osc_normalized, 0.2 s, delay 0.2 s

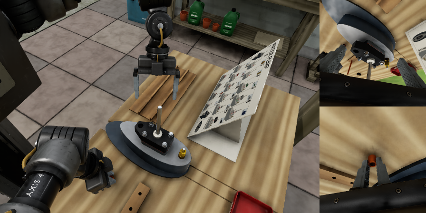R 409 41 826, 23 21 -95, -67 75 0, 16. L 466 285 994, 15 -41 -90, 94 34 0, 110. Base. Camera 602 -128 1468, -18 61 -77, 94 34 5

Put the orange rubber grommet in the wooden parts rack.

[0.000, 0.000, 0.000, 0.000, 0.000, 0.000, 0.46, 0.000, 0.000, 0.000, 0.000, 0.000, 0.000, -0.99, 0.000, 0.000, 0.000]
